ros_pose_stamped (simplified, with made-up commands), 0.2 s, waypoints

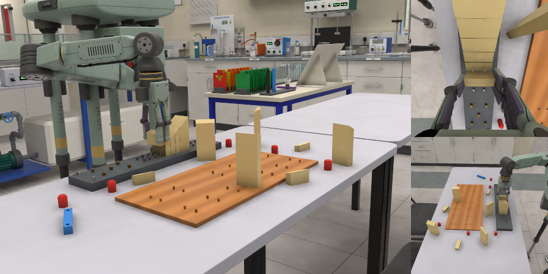R 463 -199 837, 0 0 -100, 100 -1 0, 53. Base. Camera 1316 -994 1081, -63 75 -22, 77 64 -4
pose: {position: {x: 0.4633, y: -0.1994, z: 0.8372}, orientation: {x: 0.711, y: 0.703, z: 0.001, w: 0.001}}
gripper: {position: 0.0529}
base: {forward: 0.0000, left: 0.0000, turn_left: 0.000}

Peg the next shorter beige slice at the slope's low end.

pose: {position: {x: 0.4635, y: -0.1994, z: 0.8365}, orientation: {x: 0.711, y: 0.703, z: 0.001, w: 0.001}}
gripper: {position: 0.0402}
